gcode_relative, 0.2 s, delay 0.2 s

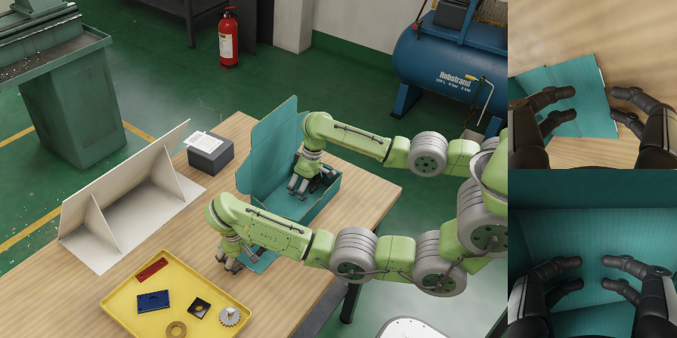R 582 -1 3, 0 16 -99, -3 99 16, 24, tips 18 -20 130, 18 20 131, -18 20 130, -18 -20 130. L 560 304 9, -2 -28 -96, 30 91 -28, 45, tips 19 30 130, 18 -30 130, -18 -30 130, -18 34 132. Base. Camera 74 871 1018, 47 -57 -67, -77 -63 0

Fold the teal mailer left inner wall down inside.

T1 G91 G1 X0.0 Y0.0 Z0.0 A0.0 B0.0 C0.0 S27.4
T2 G91 G1 X1.5 Y-2.1 Z3.7 A-1.3 B-8.5 C1.5 S44.6
T2 M100 (thumb) -1.0 0.0 0.0
T2 M100 (ring) 0.0 -1.6 -0.1
